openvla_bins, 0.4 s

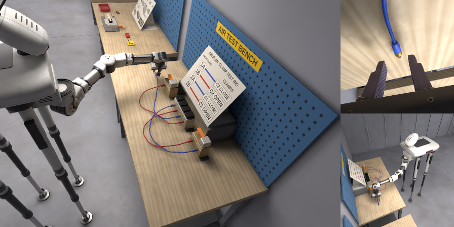R -103 -331 1646, -21 21 96, -97 10 -23, 36. Base. Camera 1880, 11 -69 -72

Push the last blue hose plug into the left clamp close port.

123 142 153 128 127 127 83 128 128 128
